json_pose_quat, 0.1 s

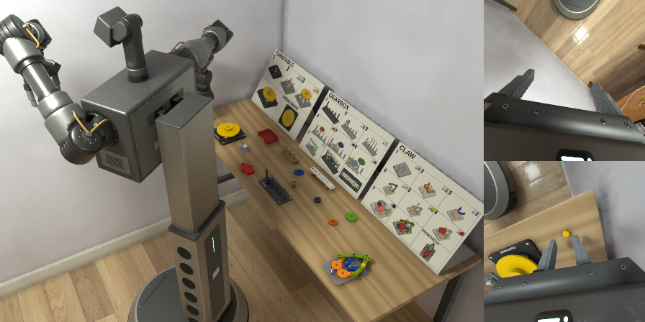R 279 -682 56, -1 0 -100, 75 -66 -1, 30. L 538 -13 460, 0 0 -100, 0 100 0, 110. Base. Camera -893 1020 1449, 38 -67 -64, -88 -48 -2
{"right": {"position": [0.279, -0.682, 0.056], "rotation": [0.003, -0.912, -0.410, 0.002], "gripper": 0.030}, "left": {"position": [0.538, -0.013, 0.460], "rotation": [0.000, 0.000, -1.000, 0.000], "gripper": 0.110}, "base": [0.000, 0.000, 0.000]}

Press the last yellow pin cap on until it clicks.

{"right": {"position": [0.280, -0.685, 0.050], "rotation": [-0.001, -0.912, -0.410, -0.001], "gripper": 0.036}}
